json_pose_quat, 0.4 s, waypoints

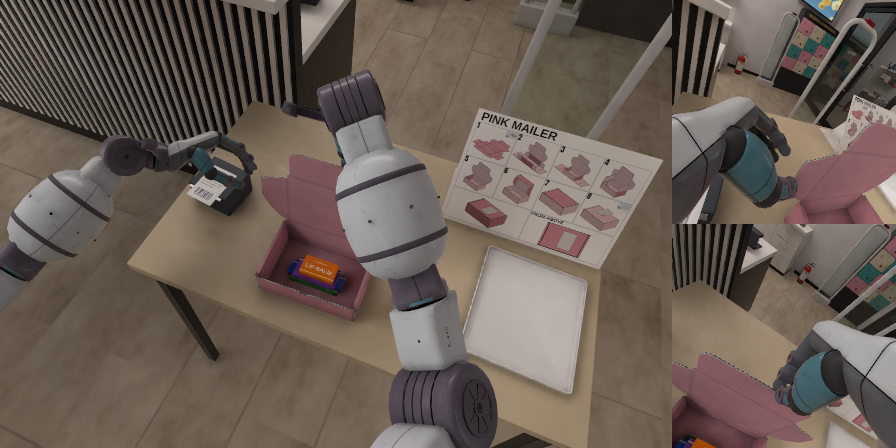R 862 -25 324, -9 0 -100, 99 6 -9, 0, tips 21 52 153, 30 64 155, 6 61 153. L 832 226 198, 4 -85 -53, -100 -5 0, 33, tips 21 -32 153, 30 -84 155, 6 -85 154. Base. Camera 290 -219 993, 52 20 -83, 40 -92 3
{"right": {"position": [0.862, -0.025, 0.324], "rotation": [0.030, -0.686, -0.726, 0.032], "gripper": 0.000, "thumb": [0.021, 0.052, 0.153], "index": [0.030, 0.064, 0.155], "middle": [0.006, 0.061, 0.153]}, "left": {"position": [0.832, 0.226, 0.198], "rotation": [0.334, 0.635, -0.601, 0.351], "gripper": 0.033, "thumb": [0.021, -0.032, 0.153], "index": [0.030, -0.084, 0.155], "middle": [0.006, -0.085, 0.154]}, "base": [0.000, 0.000, 0.000]}

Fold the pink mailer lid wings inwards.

{"right": {"position": [0.820, -0.027, 0.313], "rotation": [-0.017, -0.687, -0.726, -0.017], "thumb": [0.026, 0.085, 0.136], "index": [0.028, 0.040, 0.143], "middle": [0.006, 0.052, 0.148]}, "left": {"rotation": [0.334, 0.634, -0.604, 0.349], "thumb": [0.022, -0.032, 0.153], "middle": [0.006, -0.084, 0.154]}}
